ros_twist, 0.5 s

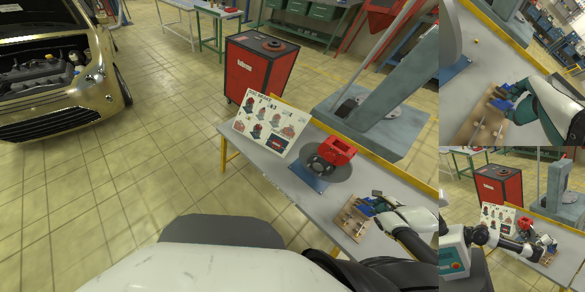R 266 -696 839, 1 0 -100, 66 -75 1, 21, tips 15 29 124, 24 64 125, 6 65 126, -10 40 66, -21 39 60. Base. Camera 62 -3 1553, 59 4 -80, 5 -100 0

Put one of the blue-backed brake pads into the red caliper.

twist: {linear: {x: 0.000, y: 0.000, z: 0.000}, angular: {x: 0.00, y: 0.00, z: 0.00}}
gripper: {position: 0.001}
thumb: {thumb_x: 0.000, thumb_y: 0.017, thumb_z: 0.000}
index: {index_x: -0.002, index_y: -0.021, index_z: 0.002}
middle: {middle_x: -0.001, middle_y: -0.023, middle_z: 0.001}
ring: {ring_x: 0.000, ring_y: 0.000, ring_z: 0.000}
little: {little_x: 0.000, little_y: 0.000, little_z: 0.000}
cmd_vel: {linear: {x: 0.000, y: 0.000}, angular: {z: 0.000}}
